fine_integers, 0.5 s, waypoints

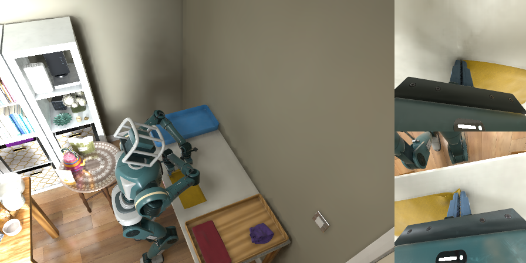R 250 165 774, 1 -8 -100, -9 99 -9, 4. L 388 178 774, 0 -8 -100, 9 -99 8, 3. Base. Camera -37 -936 2451, 27 62 -73, 93 -36 4
25032,16453,77351,-1458,31272,-1338,419,38768,17808,77384,30554,1313,2,269,0,0,0

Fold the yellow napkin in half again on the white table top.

24986,16216,77049,-1465,31315,-1420,628,38796,17736,77085,30359,1427,113,552,-1,36,1
